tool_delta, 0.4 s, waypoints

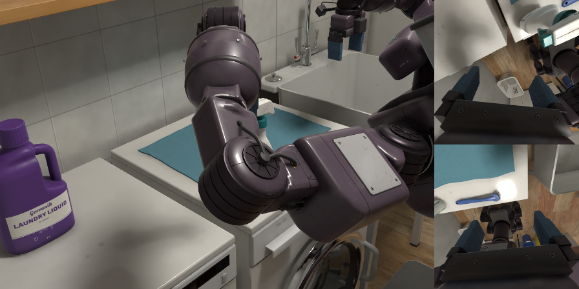R 337 415 1292, 0 100 0, 70 0 71, 94. L 2 399 874, 0 100 0, 99 0 14, 94. Camera 1544, -2 47 88, 100 4 0

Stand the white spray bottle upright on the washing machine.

R536565510499501500500 L533520496500500536500
